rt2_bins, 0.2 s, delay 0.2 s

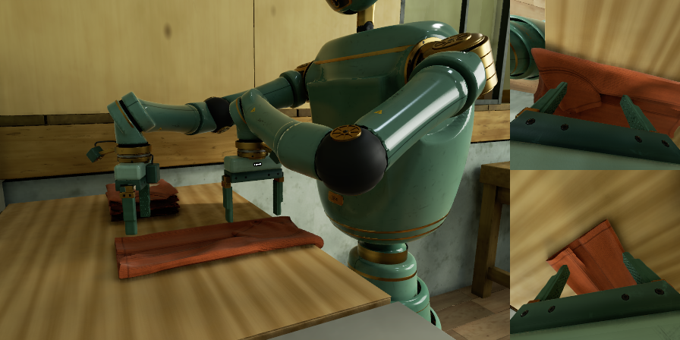R 609 -37 871, 0 0 -100, -34 -94 0, 98. L 383 30 875, -1 0 -100, 100 0 -1, 98. Base. Camera 663 705 1111, -38 -90 -19, -92 39 -1

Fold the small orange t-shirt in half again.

0 129 122 130 128 128 103 47 141 134 130 128 128 128 47 128 128 128
